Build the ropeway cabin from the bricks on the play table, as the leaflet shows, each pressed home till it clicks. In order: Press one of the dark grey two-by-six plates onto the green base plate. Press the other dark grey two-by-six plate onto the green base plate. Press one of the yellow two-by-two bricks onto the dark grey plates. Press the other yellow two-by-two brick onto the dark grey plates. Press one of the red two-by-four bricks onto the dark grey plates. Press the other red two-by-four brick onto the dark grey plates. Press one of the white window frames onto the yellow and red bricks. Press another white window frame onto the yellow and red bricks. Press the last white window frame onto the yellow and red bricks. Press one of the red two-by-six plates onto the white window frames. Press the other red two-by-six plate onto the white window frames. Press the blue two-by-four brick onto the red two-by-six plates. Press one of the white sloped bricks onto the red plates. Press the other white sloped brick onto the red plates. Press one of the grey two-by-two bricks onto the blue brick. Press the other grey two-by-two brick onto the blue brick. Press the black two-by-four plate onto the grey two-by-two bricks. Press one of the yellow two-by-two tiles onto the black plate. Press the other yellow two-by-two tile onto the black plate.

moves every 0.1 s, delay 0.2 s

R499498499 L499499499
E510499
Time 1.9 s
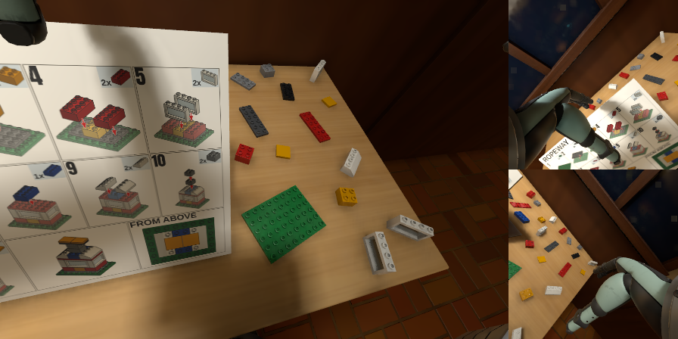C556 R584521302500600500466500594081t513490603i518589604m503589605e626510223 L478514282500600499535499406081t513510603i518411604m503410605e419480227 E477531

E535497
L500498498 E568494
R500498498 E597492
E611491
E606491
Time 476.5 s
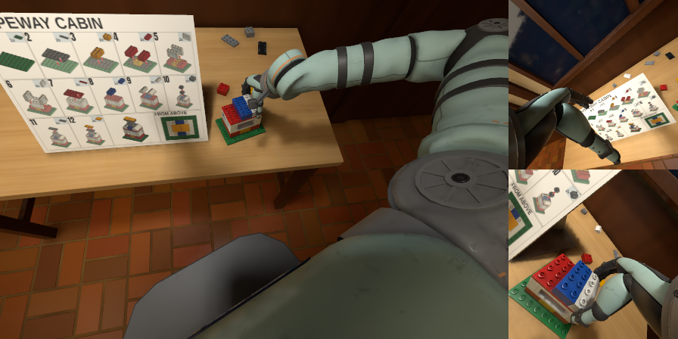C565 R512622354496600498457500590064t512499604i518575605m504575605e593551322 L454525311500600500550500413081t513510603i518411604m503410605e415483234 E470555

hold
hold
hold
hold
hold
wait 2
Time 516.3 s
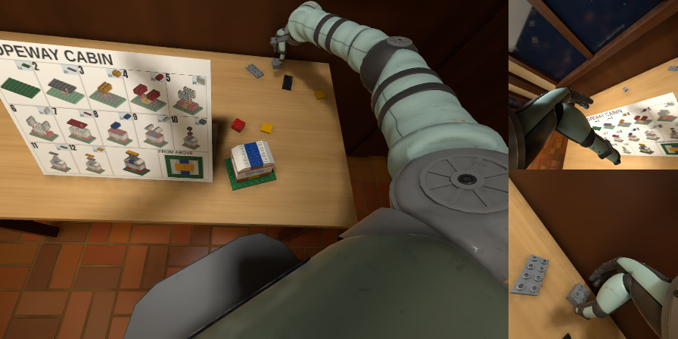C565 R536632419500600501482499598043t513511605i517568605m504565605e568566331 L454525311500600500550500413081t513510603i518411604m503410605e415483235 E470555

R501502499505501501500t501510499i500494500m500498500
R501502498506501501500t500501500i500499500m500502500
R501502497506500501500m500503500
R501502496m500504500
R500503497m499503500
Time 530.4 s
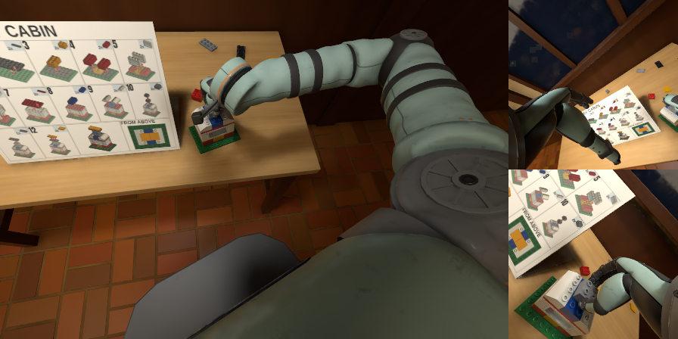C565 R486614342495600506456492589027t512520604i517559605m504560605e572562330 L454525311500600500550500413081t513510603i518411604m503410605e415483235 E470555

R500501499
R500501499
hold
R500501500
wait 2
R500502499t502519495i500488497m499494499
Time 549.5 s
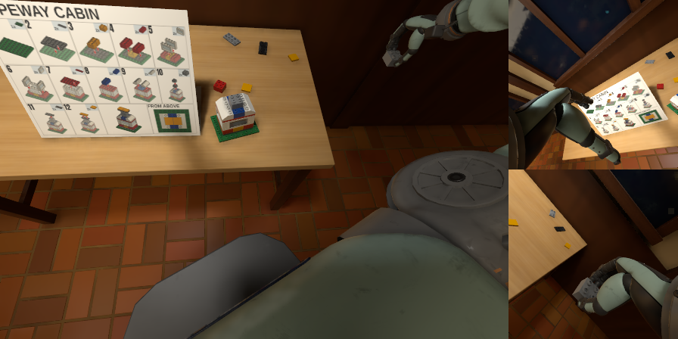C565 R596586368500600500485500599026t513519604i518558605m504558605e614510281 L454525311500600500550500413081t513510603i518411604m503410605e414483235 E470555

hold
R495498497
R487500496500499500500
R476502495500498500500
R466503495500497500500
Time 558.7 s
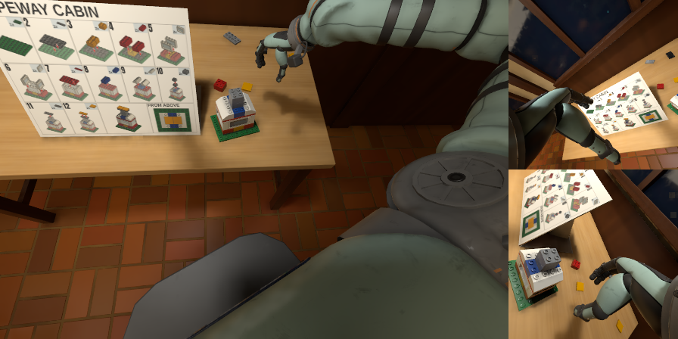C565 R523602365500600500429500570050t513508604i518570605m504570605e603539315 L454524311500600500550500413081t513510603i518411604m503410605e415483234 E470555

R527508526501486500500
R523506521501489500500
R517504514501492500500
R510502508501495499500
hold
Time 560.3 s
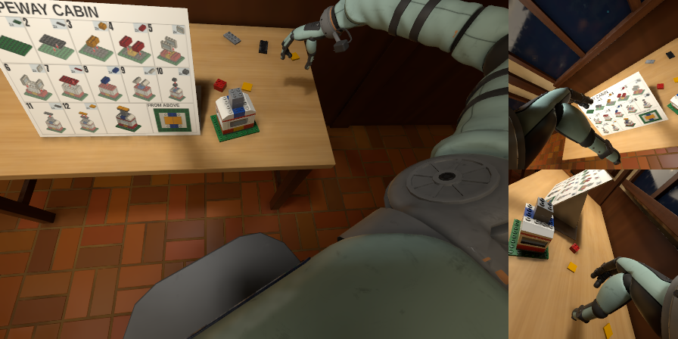C565 R541608383500600500411500546053t513501605i516579606m504554596e602546315 L454524311500600500550500413081t513510603i518411604m503410605e415483234 E470555

Rm501498494
Rm500500496
hold
hold
hold
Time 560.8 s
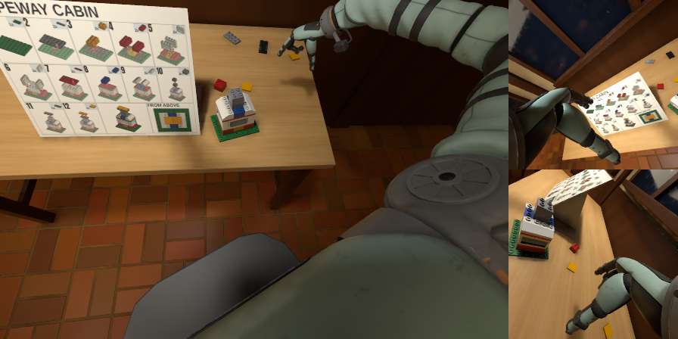C565 R541608383500600500411500546061t513489603i513589604m505537565e602546315 L454524311500600500550500413081t513510603i518411604m503410605e415483234 E470555

B501498501
B505491506
B511480513
B518468520
B524458526
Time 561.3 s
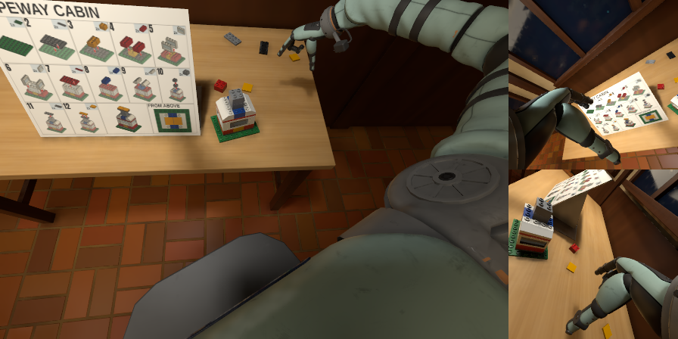C565 R542607384500600501411500546062t513489603i513589604m505537562e603546317 L454524311500600500550500413081t513510603i518411604m503410605e415483235 E470555

B528452531
B529450532
B528452531
B525457528
B520464523
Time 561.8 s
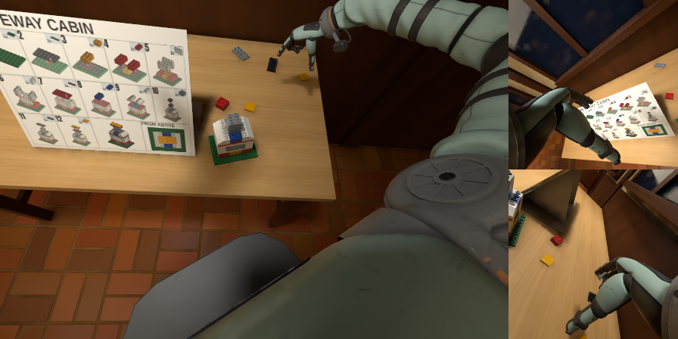C565 R541609383500600500411500546062t513489603i513589604m505537562e602546315 L454525311500600499550499413081t513510603i518411604m503410605e414483234 E470555

B514475516
B507487508
hold
hold
hold
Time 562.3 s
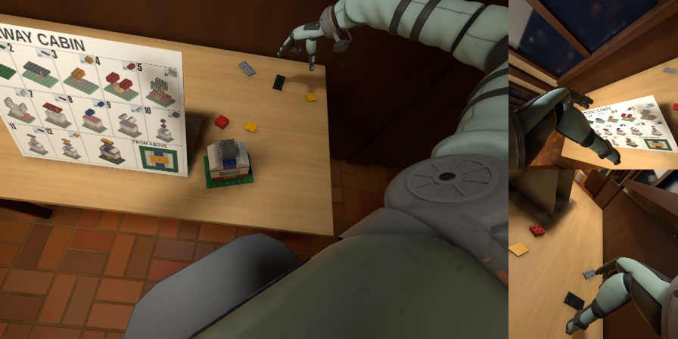C565 R541608382500600500411500546062t513489603i513589604m505537562e602545313 L453524310500600499550499413081t513510603i518411604m503410605e413483232 E470555

hold
hold
hold
hold
hold
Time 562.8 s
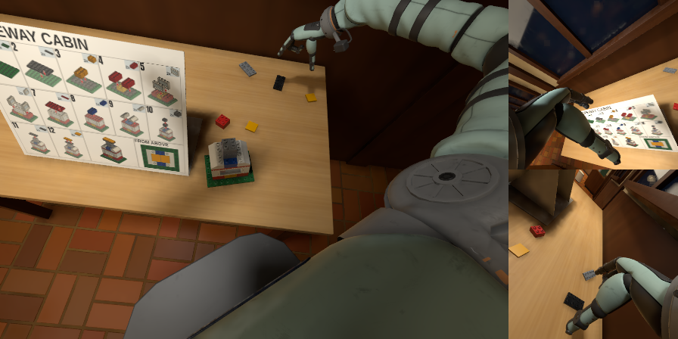C565 R541608383500600500411500546062t513489603i513589604m505537562e602546315 L454524311500600500550500413081t513510603i518411604m503410605e415483234 E470555

hold
hold
hold
hold
hold
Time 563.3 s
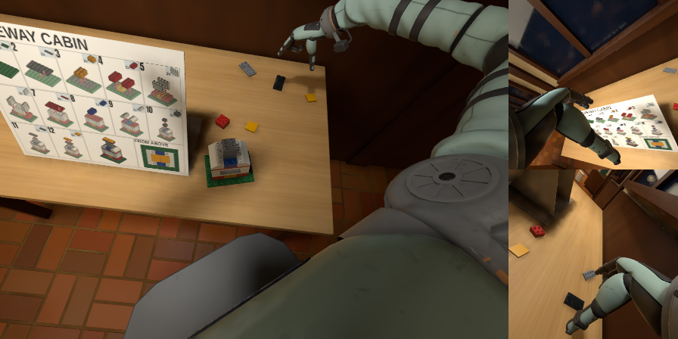C565 R541608383500600500411500546062t513489603i513589604m505537562e603546315 L454524311500600500550500413081t513510603i518411604m503410605e415483234 E470555

hold
hold
hold
hold
hold
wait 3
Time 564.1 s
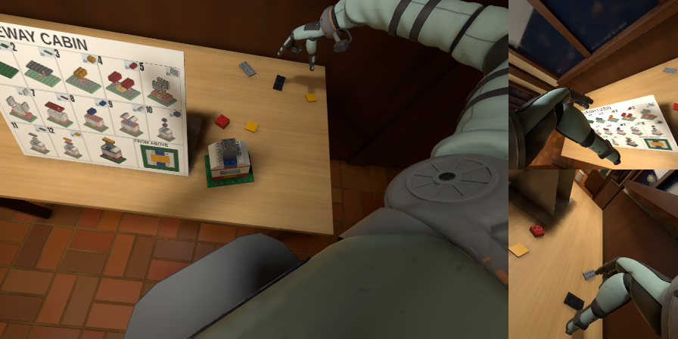C565 R541608383500600500411500546062t513489603i513589604m505537562e602546315 L454524311500600500550500413081t513510603i518411604m503410605e415483234 E470555

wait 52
R499502501500499500500t500508501i500491500
R499507504500498500500t500512498i500485493
R499513508500496500500t500515492i500484489
R498519513500494500500t500513488i500488488
R496526517501492500500t500510489i500497494
R494531519501492499500t500504494i500497497
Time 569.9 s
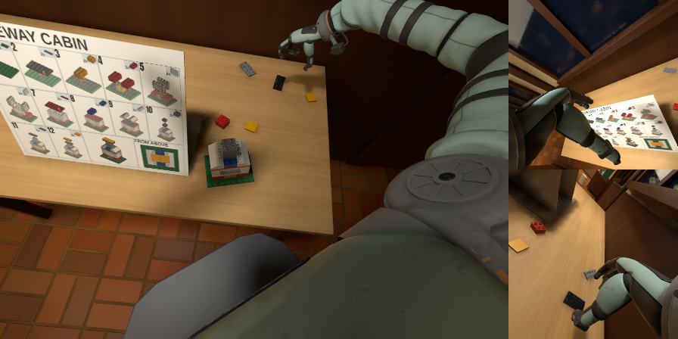C565 R541613386500600500409500541039t513503600i513572596m505537562e600550317 L454524311500600500550500413081t513510603i518411604m503410605e415483234 E470555

R494534517501493499500t500503497i500498499
R495535514501494500500t500500501
R497531509501496500500t500508499i501491497m500500498
R498525505501498499500t500502499i500499500m500499500
R499517502501499499500t500507498i500496499m500500499
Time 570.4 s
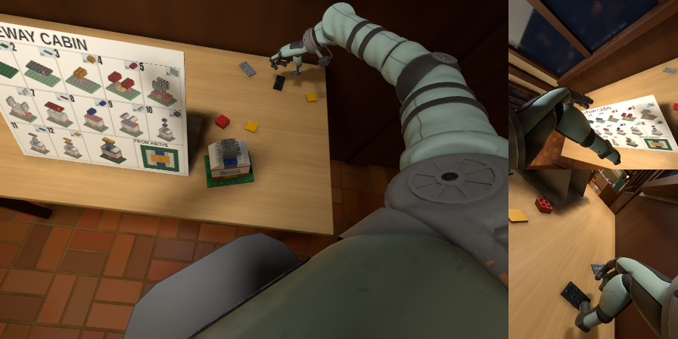C565 R538632396499600500404499529029t513510592i513567592m505537562e585567324 L454524311500600500550500413081t513510603i518411604m503410605e415483234 E470555

R500510500t500498499i499504501m500500501
R500504499
hold
hold
hold
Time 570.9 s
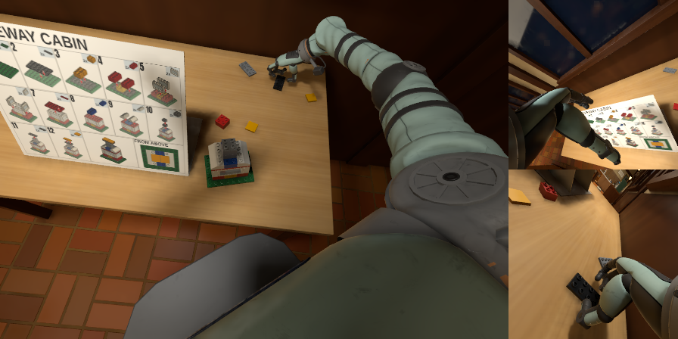C565 R538640397500600500404500527026t513513590i513566591m505537562e577573325 L454524311500600500550500413081t513510603i518411604m503410605e415483234 E470555

hold
hold
R500497498
hold
R499497498
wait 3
R500502499
R499507499
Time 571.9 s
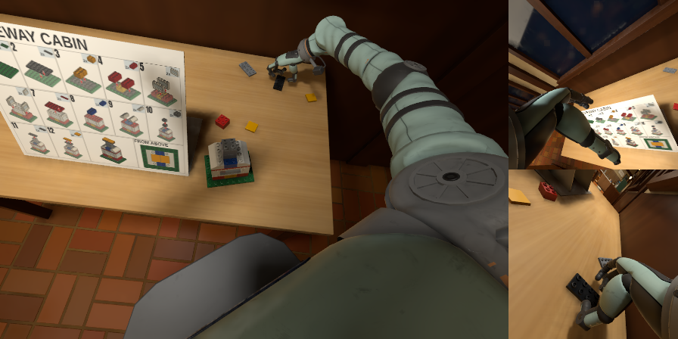C565 R538639397500600500404500527027t513512590i513567591m505537562e577573325 L454524311500600500550500413081t513510603i518411604m503410605e415483234 E470555

R498508499
R498506499
R499502498
hold
hold
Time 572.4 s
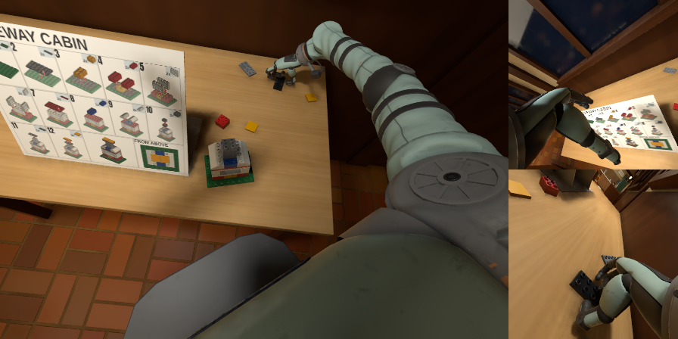C565 R538644398500600500404500527027t513512590i513567591m505537562e573575326 L454524311500600500550500413081t513510603i518411604m503410605e415483234 E470555

hold
R499498499
R499499499
R499499498
R499499498
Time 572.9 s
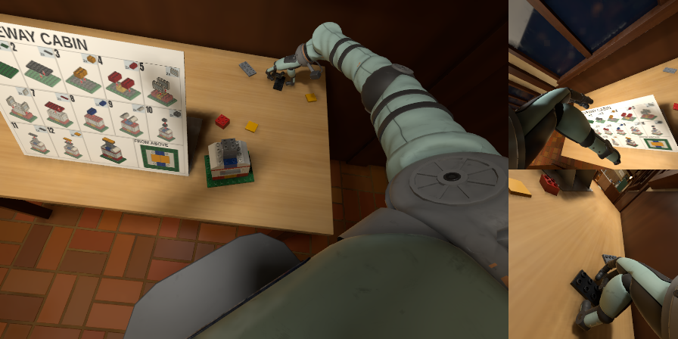C565 R538644398500600500404500527027t513512590i513567591m505537562e572575326 L454524311500600500550500413081t513510603i518411604m503410605e415483234 E470555

R499499498
R499499498
R500497498
hold
R500498498
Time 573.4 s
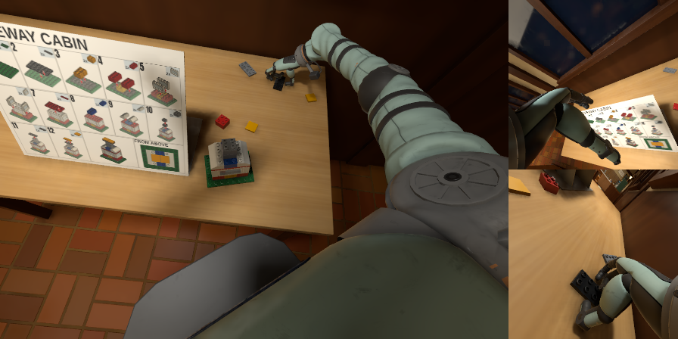C565 R537644398500600500404500527027t513512590i513566591m505537562e571576326 L454524311500600500550500413081t513510603i518411604m503410605e415483234 E470555

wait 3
Rt500502500i500498500
Rt501504500i501495500
hold
Rt501503500i501495500
Rt500502500i500495500
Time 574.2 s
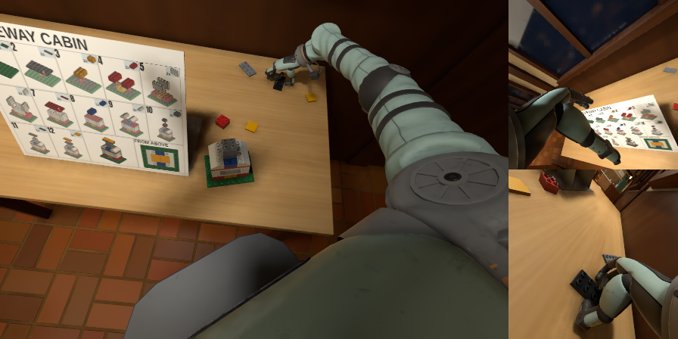C565 R537644398500600500404500527025t513514590i513565591m505537562e571576326 L454524311500600500550500413081t513510603i518411604m503410605e415483234 E470555

Ri500495500
Rt499497500i500496500
Rt500499500i500499500
Rt500502499i500498499m500500499
R500499498m500500497
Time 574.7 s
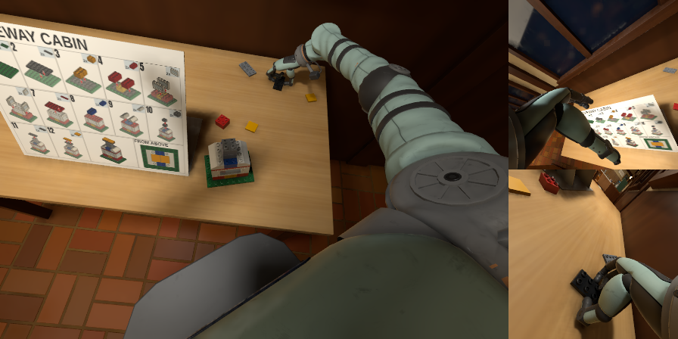C565 R537644398500600500404500527019t514516590i514558591m505537562e571576326 L454524311500600500550500413081t513510603i518411604m503410605e415483234 E470555

Rt500504499i500497499
Rt500502500m500500497
R499499498m500500497
hold
Rm500500498
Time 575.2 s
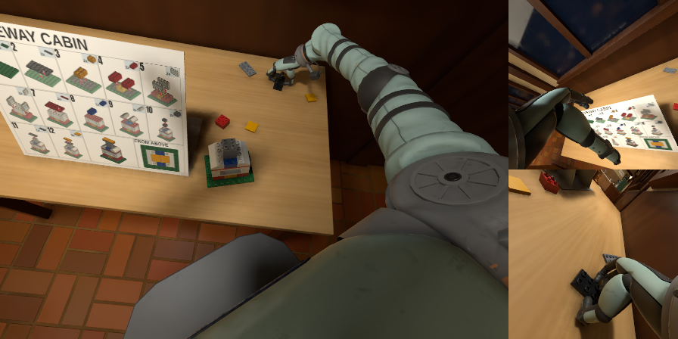C565 R537645398500600500404500527017t514518590i514558591m505537559e571576326 L454524311500600500550500413081t513510603i518411604m503410605e415483234 E470555

hold
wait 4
R500494498
R498489496
R493487491t500502499i501496499
R486486483500499500500
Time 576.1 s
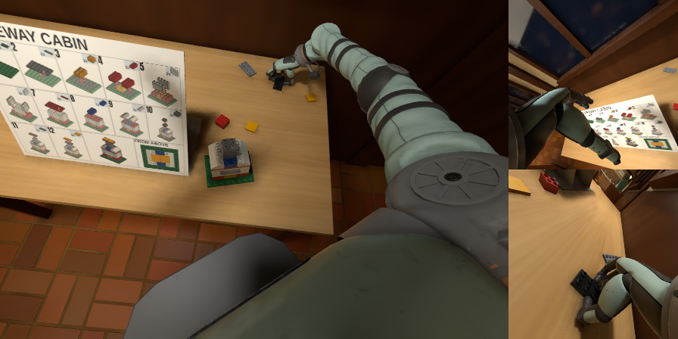C565 R537644398500600500404500527017t514518590i514558591m505537556e571576326 L454524311500600500550500413081t513510603i518411604m503410605e415483234 E470555

R477488473
R468490465500499500500
R464492462500498501500
R464494463e506492500
R463494464499498501500
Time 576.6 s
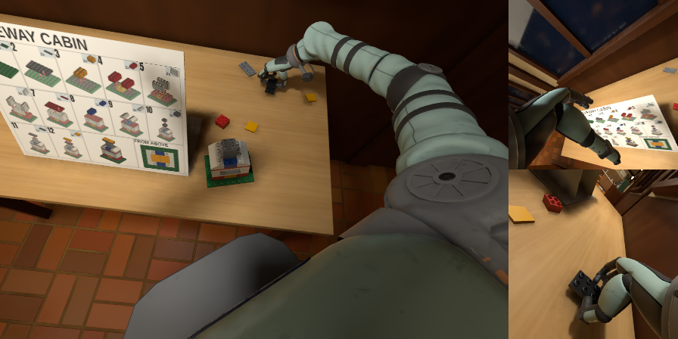C565 R527639388501600501404501527017t514518590i515558591m505537556e584571323 L454524311500600500550500413081t513510603i518411604m503410605e415483234 E470555

R462493464499498500500
R462493463500498500500
R463493463
R463495465500498501500
R464499466
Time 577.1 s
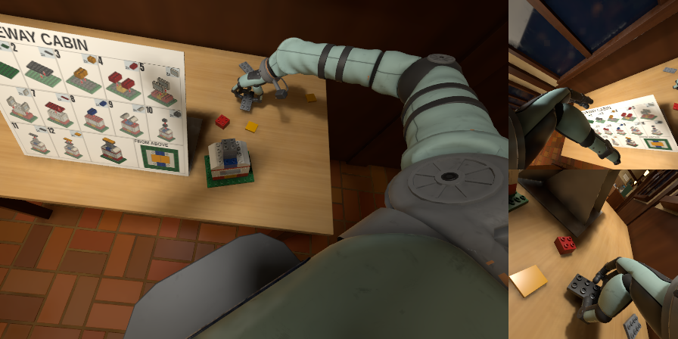C565 R507636368501600501403500523017t514518590i515557591m505537556e586567324 L454525311500600500550500413081t513510603i518411604m503410605e415483234 E470555

R473503473499499500500
R483505481499499500500
R492504489
R498502496
hold
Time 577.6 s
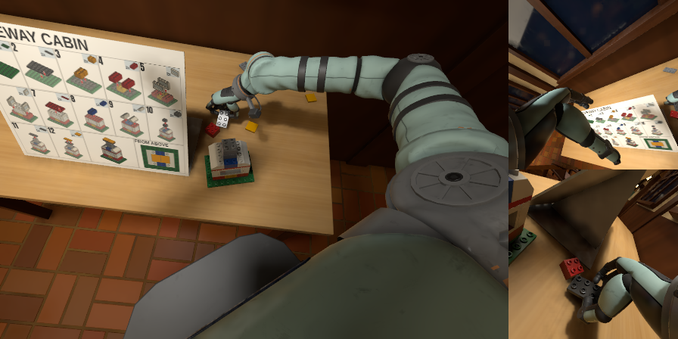C565 R491637353500600500402500521016t514518590i515557591m505537556e580570326 L454525311500600500550500413081t513510603i518411604m503410605e415483234 E470555

R500499499
hold
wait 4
R500499498
R501500498
hold
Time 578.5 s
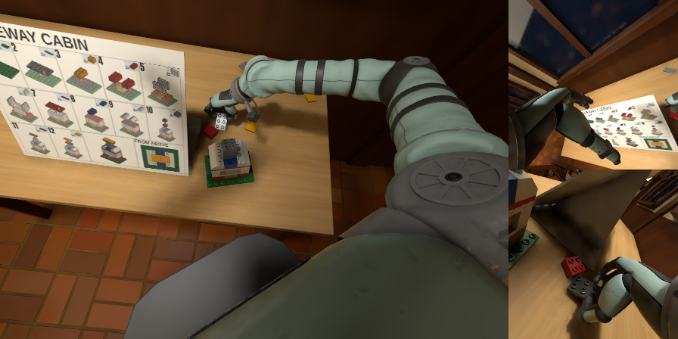C565 R491639352500600500402500521016t514518590i515557591m505537556e579570325 L454525311500600500550500413081t513510603i518411604m503410605e415483234 E470555

R500500499
R500500499
R501500498
hold
R500500499
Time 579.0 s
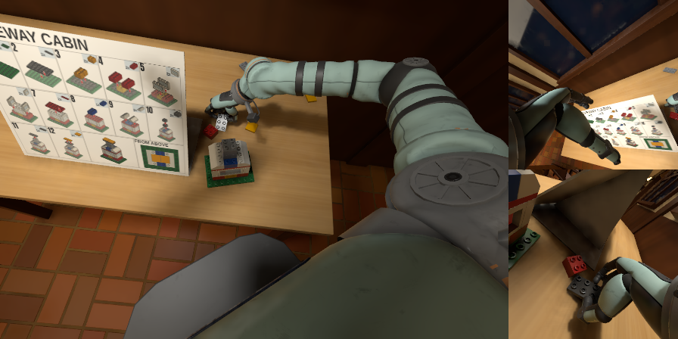C565 R491639352500600500402500521016t514518590i515557591m505537556e579571325 L454525311500600500550500413081t513510603i518411604m503410605e415483234 E470555

R500500499
hold
hold
R502499505
R504500511
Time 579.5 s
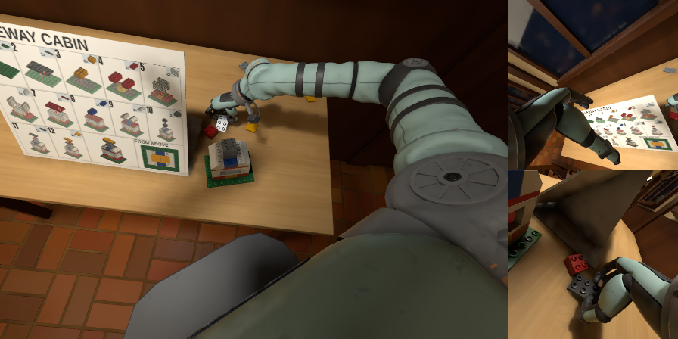C565 R491640352500600500402500521016t514518590i515557591m505537556e579571325 L454525311500600500550500413081t513510603i518411604m503410605e415483234 E470555

R505500516
R505501520
R505503521
R505504520
R504503515t500502500
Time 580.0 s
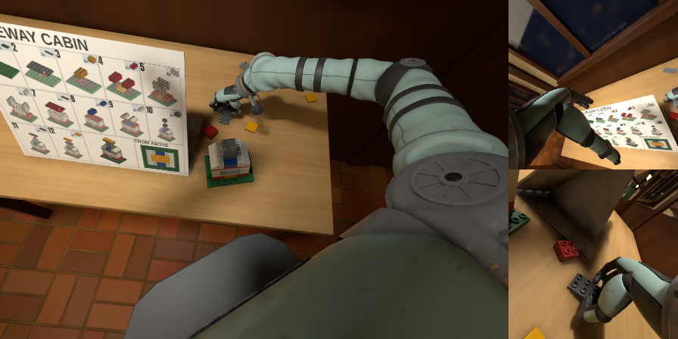C565 R494642360500600500402500521016t514518590i515557591m505537556e578571326 L454525311500600500550500413081t513510603i518411604m503410605e415483234 E470555

R503502510t500502500i500498500m500500499
R500498498500500500500t500501501i499500502m500500506
Rt500504501i499502502
Rt501504501
Rt501505500i500501500
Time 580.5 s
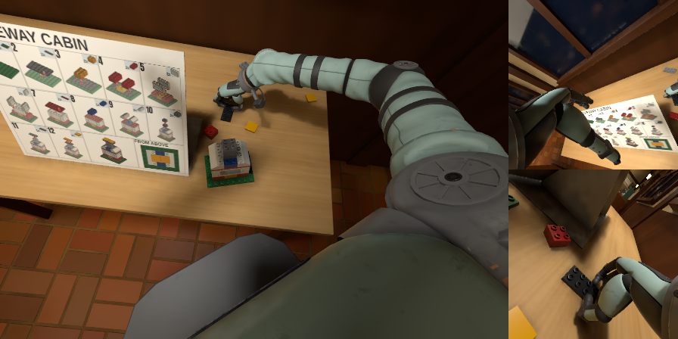C565 R495643365500600499402500520012t514521590i515554591m505537559e576573326 L454525311500600500550500413081t513510603i518411604m503410605e415483234 E470555

Rt500500499i500497499
Rt500501498i501495498m500500498
Rt500498500i501498499m500500499
Rt499492502i499508501
Rt499486502i498516502m500500502
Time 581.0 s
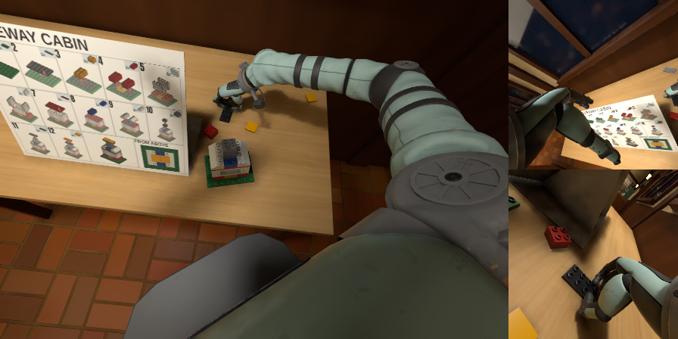C565 R495643365500600499402500521008t514524590i515553591m505537561e576573326 L454525311500600500550500413081t513510603i518411604m503410605e415483234 E470555

Rt499486501i498516501
Rt498489500
Rt499495500i499505500
hold
hold
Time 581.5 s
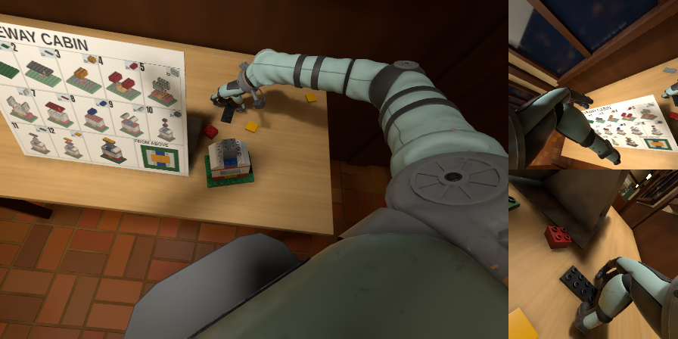C565 R495643365500600499402500521032t513508592i513570592m505537563e576573326 L454525311500600500550500413081t513510603i518411604m503410605e415483234 E470555

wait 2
R499495499
R499491499
R500487498
R500484498
R500487499
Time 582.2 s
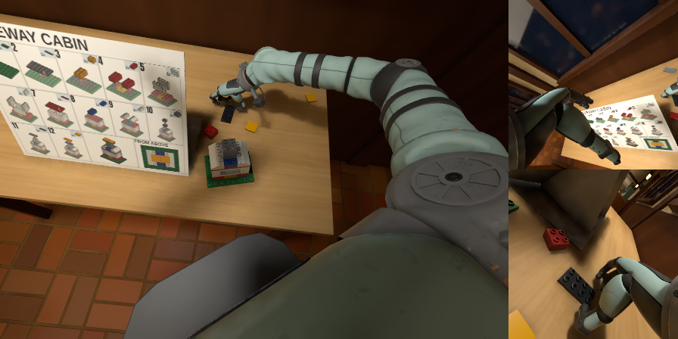C565 R495641365500600500402500521034t512508592i512571592m505537563e576572326 L454525311500600500550500413081t513510603i518411604m503410605e415483234 E470555

hold
hold
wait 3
Rt501499504i500503505m500500505
Rt503493510i502510511m499506522
Rt502487511i503515511m498527538
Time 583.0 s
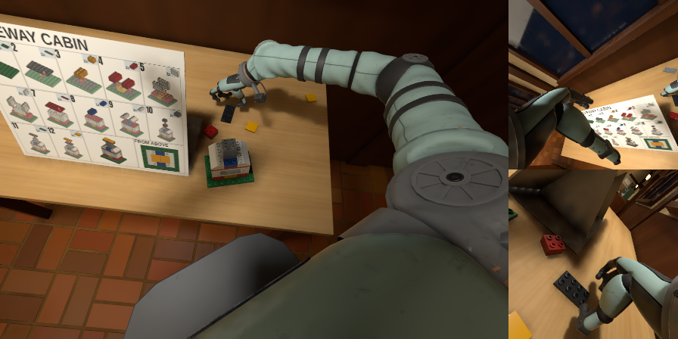C565 R495637365500600499402500521034t512508592i512571592m505537563e577570326 L454525311500600500550500413081t513510603i518411604m503410605e415483234 E470555

Rt501484507i504511507m498547536
Rt499489503i504508501m499544521
Ri503503500m501530506
Rt498498500m501514500
hold
